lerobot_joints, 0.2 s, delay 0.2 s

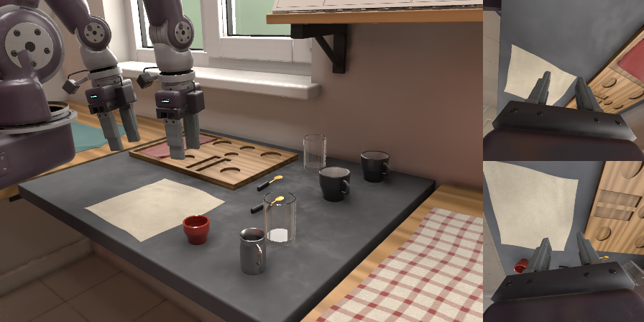R joints 17 16 23 127 1 12 68, 327 -271 901, 4 -1 -100, 100 7 4, 51. L joints -48 16 42 90 10 24 -47, 317 -122 904, 4 -16 -99, 100 7 3, 49. Torso joints 702. Base. Camera -333 -745 1161, 83 44 -34, 45 -89 -4
{"right_j1.pos": 17.3, "right_j2.pos": 15.8, "right_j3.pos": 23.2, "right_j4.pos": 127.1, "right_j5.pos": 1.1, "right_j6.pos": 11.7, "right_j7.pos": 67.8, "right_grip.pos": 54, "left_j1.pos": -48.1, "left_j2.pos": 15.5, "left_j3.pos": 41.8, "left_j4.pos": 90.2, "left_j5.pos": 10.2, "left_j6.pos": 24.3, "left_j7.pos": -47.1, "left_grip.pos": 52, "t1.pos": 701.9, "forward.pos": 0.0, "left.pos": 0.0, "turn_left.pos": 0.0}

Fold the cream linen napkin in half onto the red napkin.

{"right_j1.pos": 27.8, "right_j2.pos": 13.3, "right_j3.pos": 27.0, "right_j4.pos": 133.9, "right_j5.pos": 1.1, "right_j6.pos": 5.3, "right_j7.pos": 71.2, "right_grip.pos": 53, "left_j1.pos": -52.5, "left_j2.pos": 19.5, "left_j3.pos": 41.7, "left_j4.pos": 86.0, "left_j5.pos": 13.3, "left_j6.pos": 27.5, "left_j7.pos": -58.9, "left_grip.pos": 52, "t1.pos": 699.1, "forward.pos": 0.0, "left.pos": 0.0, "turn_left.pos": 0.0}
